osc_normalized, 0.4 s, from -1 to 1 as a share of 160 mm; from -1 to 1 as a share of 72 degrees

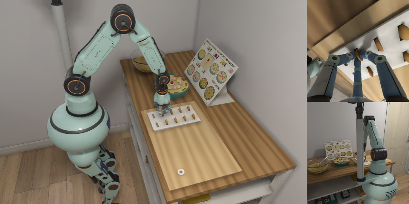R 412 -55 43, 1 0 -100, 50 -87 0, 8, tips 0 -12 146, 11 7 147, -10 5 146. Base. Camera 104 -980 921, 21 74 -63, 96 -27 0

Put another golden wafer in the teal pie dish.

[0.016, 0.028, 0.146, 0.000, 0.000, -0.017, 1.00, 0.000, 0.000, 0.000, 0.000, 0.000, 0.000, 0.000, 0.000, 0.000, 0.000, 0.000, 0.000]
